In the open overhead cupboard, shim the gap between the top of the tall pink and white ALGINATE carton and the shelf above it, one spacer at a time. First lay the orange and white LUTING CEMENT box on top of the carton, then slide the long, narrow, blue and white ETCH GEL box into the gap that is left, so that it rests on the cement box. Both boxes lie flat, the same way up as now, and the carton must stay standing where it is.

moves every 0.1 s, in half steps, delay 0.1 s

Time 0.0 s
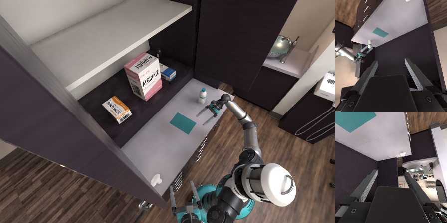C555 R541737394426555461541489409080e629742381 L503681279485553583402504480080e512700185

hold
R497496499495502503500 L512498511505504504500
R492490498487504509500 L533496526513510508500
R484484499479506515500 L548494542521518510500
R480478499472508519500 L553490553530524508500
R477474499469508521500 L546486556534530503500
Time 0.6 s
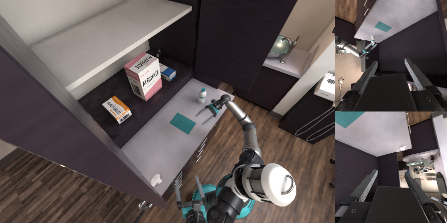C555 R539735394421544458539482410080e628744380 L511680285490542590401500489080e510703185

R477472499466510521500 L535484551533532495500
R477470499463510520500 L519486545533532487500
R477472499463510520500 L506486540532530480500
R476472500465510519500 L490486536531526474500
R477472499465510519500 L482486530528524471500
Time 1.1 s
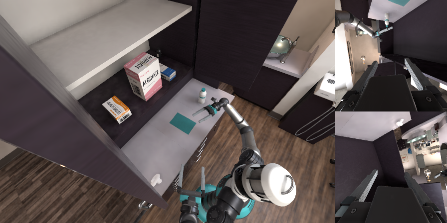C555 R533727393411513456536461416080e626753377 L517676298519513597402509518080e497715192

R480470499464510518500 L474488525527522469500
R479472502462510516497 L465488524525518466500
R479470502462510516500 L459490521524516464500
R480470499462508516500 L458490519524514461500
R480470499462508516500 L455492519524512461500
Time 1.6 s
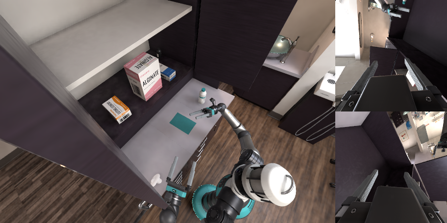C555 R528719393408485464537440430077e623761373 L508672304536481591414531540080e487735205

R481472501462508516500 L454494517523512463500
R482472502461508514500 L451494517522510461500
R481472504460508513500 L450496515521508459500
R482472502461508514500 L450496515519508458500
R481474501461508514500 L450498515519508458500
